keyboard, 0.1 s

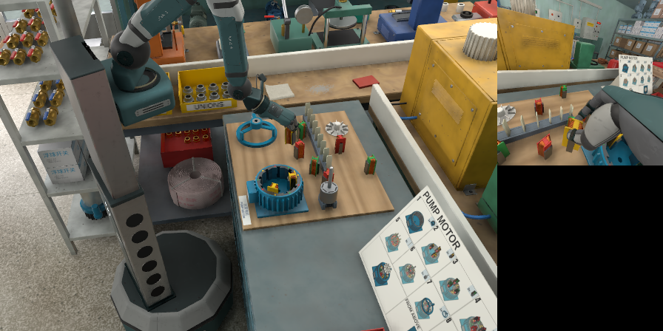R 107 917 1176, 31 87 37, 78 -2 -62, 8, tips 15 30 124, 16 60 125, 6 45 63. Base. Camera 1113, -2 68 73, 100 4 0

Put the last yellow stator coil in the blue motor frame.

> a15 s23 e3 x8
